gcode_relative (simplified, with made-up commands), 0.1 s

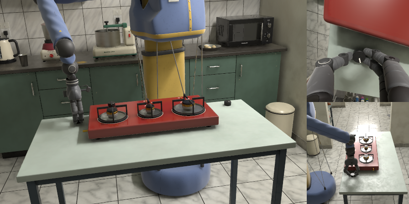R 446 -763 27, 0 0 -100, 100 -3 0, 26, tips 0 -24 176, 15 24 177, -15 25 177. Base. Camera 1953 -950 632, -87 35 -34, 39 92 -5

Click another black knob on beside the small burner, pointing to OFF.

G91 G1 X-0.1 Y-0.5 Z6.6 A0.0 B0.0 C0.0 S10.9
